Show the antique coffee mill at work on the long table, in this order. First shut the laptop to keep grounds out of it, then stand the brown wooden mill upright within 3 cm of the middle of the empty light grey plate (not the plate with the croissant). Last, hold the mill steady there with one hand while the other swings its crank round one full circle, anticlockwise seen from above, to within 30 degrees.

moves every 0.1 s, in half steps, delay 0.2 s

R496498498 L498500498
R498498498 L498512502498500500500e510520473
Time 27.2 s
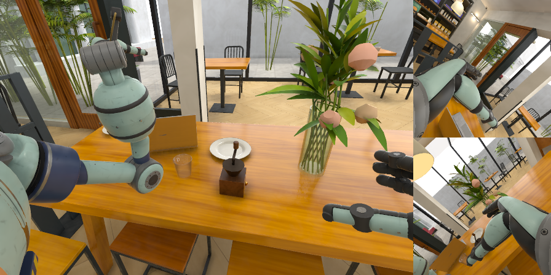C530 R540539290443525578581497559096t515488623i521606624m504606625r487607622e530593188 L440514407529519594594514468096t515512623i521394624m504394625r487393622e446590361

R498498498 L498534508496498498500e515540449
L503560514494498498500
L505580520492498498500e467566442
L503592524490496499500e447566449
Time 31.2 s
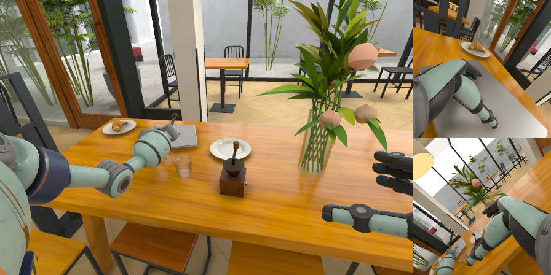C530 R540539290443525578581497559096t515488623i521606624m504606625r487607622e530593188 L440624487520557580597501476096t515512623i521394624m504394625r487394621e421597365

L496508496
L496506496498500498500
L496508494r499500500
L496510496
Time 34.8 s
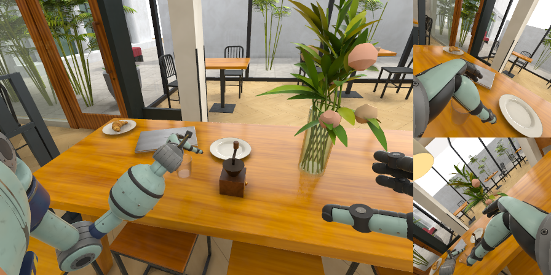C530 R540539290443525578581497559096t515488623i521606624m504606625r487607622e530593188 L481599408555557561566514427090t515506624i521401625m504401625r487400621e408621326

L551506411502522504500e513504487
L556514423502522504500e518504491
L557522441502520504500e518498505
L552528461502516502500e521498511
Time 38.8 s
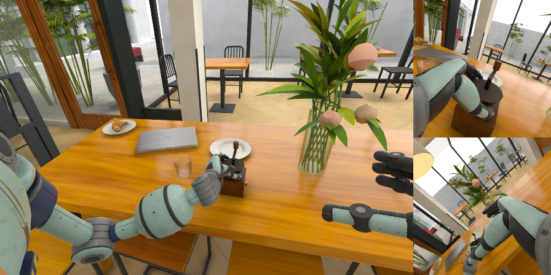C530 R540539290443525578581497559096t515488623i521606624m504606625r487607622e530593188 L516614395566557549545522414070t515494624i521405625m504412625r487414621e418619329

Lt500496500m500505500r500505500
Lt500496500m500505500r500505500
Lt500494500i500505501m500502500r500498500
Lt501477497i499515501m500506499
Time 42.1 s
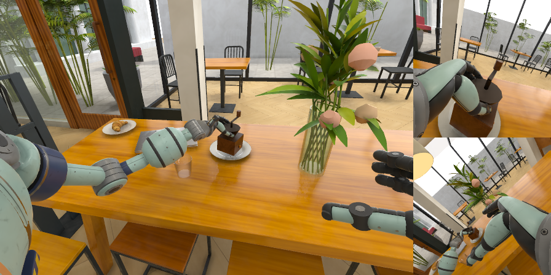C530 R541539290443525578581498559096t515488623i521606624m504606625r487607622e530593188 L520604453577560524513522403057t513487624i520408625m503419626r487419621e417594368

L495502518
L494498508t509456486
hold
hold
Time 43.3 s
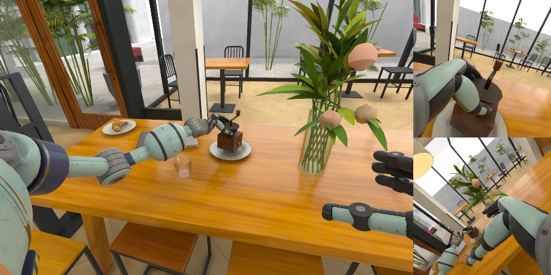C530 R541539290443525578581498559096t515488623i521606624m504606625r487607622e530593188 L519607459578559522511521403057t514487624i520408625m503419626r487419621e419591370

hold
L496498494
L496504492
L494510492
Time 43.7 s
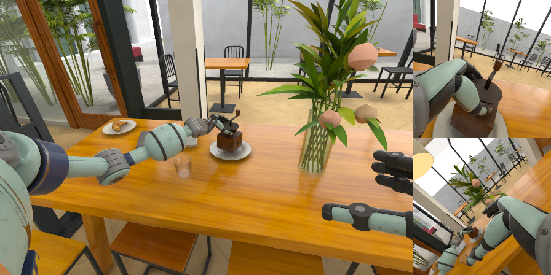C530 R541539290443525578581498559096t515488623i521606624m504606625r487607622e530593188 L519607459578559522511521403057t514487624i520408625m503419626r487419621e419591370

L494508494
L494506494
L496504494
L494502494
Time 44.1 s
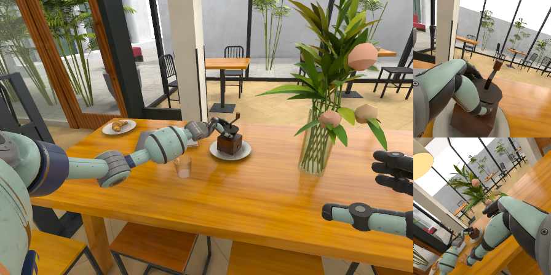C530 R541539290443525578581498559096t515488623i521606624m504606625r487607622e530593188 L519611459578559522511521403057t514487624i520408625m503420626r487419621e419593369

L494502494
L494504496
L494504496
hold
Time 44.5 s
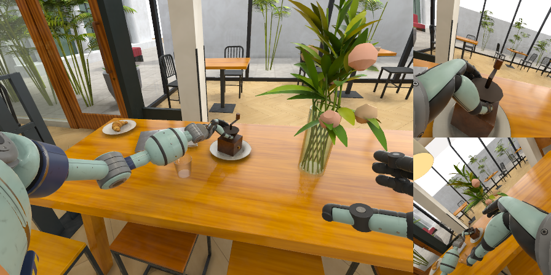C530 R541539290443525578581498559096t515488623i521606624m504606625r487607622e530593188 L519612459578559522511521403055t517486624i519410625m503421625r488419621e420593369

hold
Lt503458486m501512496
hold
R496500500 L496500494500500500500
R493512514 L493500482500502500500
R490528533498500498500 L488500467500504500500
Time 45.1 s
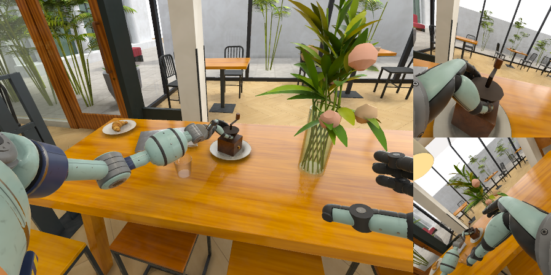C530 R540539290443525578581498559096t515488623i521606624m504606625r487607622e530594188 L519612458578559521511521403054t518485624i519410625m503421625r489419621e419593369

R487544549 L485502449500506500500t502459487i501526499m501513497r498502500
R483552557498500498500 L482500439500506498500
R484560563496500498500 L482500431500508498500
R482562569496500496500 L482500427500510498500t500460487i502527499
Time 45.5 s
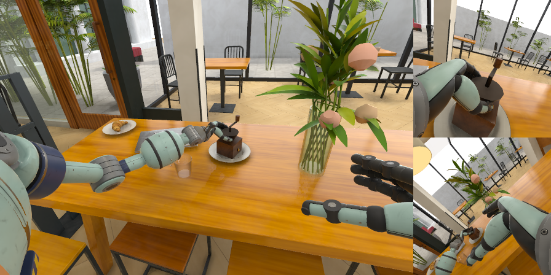C530 R539548300443527578580498559096t515488623i521606624m504606625r487607622e527598194 L517612450578559519507522403054t518484624i519409625m503420625r489418621e413597366

R482566571496502498500e477528555 L482500425500510500500e471514486
R482566571496502498500e473528558 L482500425498510500500e473512488
R482566571496500498500 L480500425498510500500e475512485
R482564571496500496500 L480500423500510500500e475512483
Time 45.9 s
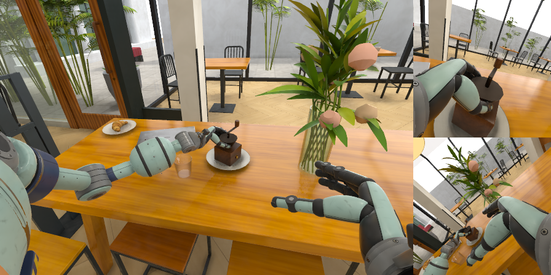C530 R535562315444530577581499559096t515488623i521606624m504606625r487607622e522604203 L514612436579559514501522402054t517484624i520409625m503420625r489417621e403600363

R482566571496502496500 L482500423500510500500e477510483
R482564571496502496500 L482500423500512500500e479510483
R482564571 L482500425500512500500e481510483
R482566573496500498500e502494542 L482498425500510498500e481510485
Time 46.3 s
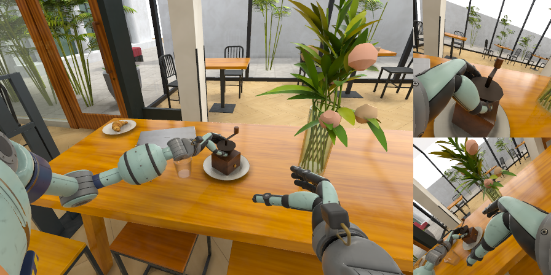C530 R532576330445534576580499559096t515488623i521606624m504606625r487607622e516607213 L511613421580559508494521402054t517484624i520409625m503420625r489418621e394603358

R480566571496500498500e520482535 L482496427500510498500
R482564569496502498500e532470534 L484496429502510500500t500460487r497502500
R482564569496502498500e523472543 L484494435502510500500
R484564571496502496500 L484496439502510500500
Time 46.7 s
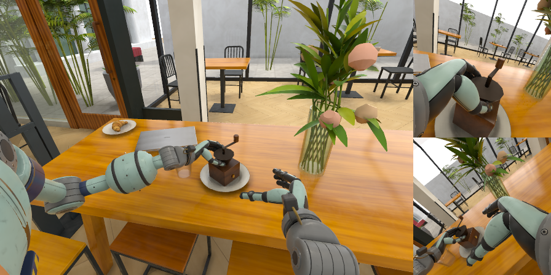C530 R529591346445537575580499560096t515488623i521606624m504606625r487607622e517606219 L508613407581559503488521403054t516484624i520409625m503420625r489418621e386604354

R480566569496500496500 L485498449500508500500
R478566565496500498500 L487498455500506500500
R475564560 L490496461502506500500
R475558550 L492496470502506500500
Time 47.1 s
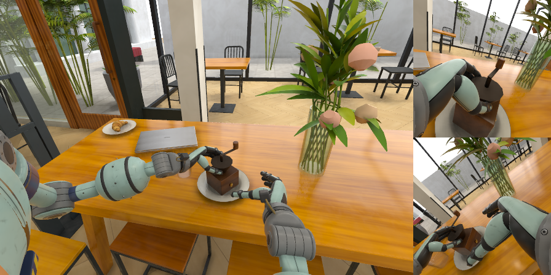C530 R525606361445540573580500560096t515488623i521606624m504606625r487607622e515604230 L506613396581559498483521404054t515484624i520409625m503420625r488418621e381605350

R472552542 L493496482
R474544532 L495496490
R475536523
R479528515e508480528
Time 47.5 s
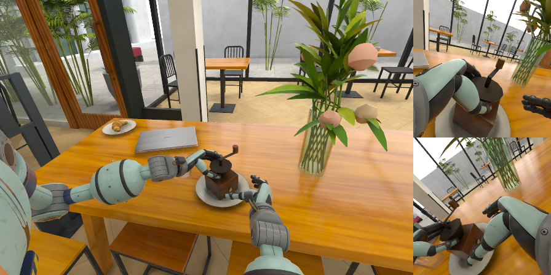C530 R521617371446540574580500560096t515488623i521606624m504606625r487607622e510604238 L505613392581559496481521404054t515484624i520409625m503420625r488418621e380605349

R486512507e517480519
hold
hold
hold
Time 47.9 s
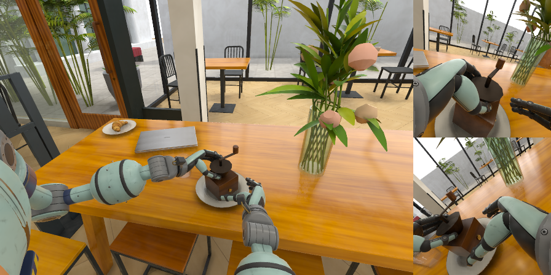C530 R519622373446540574581500559096t515488623i521606624m504606625r487607622e509604241 L505613392580559496480521404054t515484624i520409625m503420625r488418621e380605349

hold
hold
R492496496
R490494495
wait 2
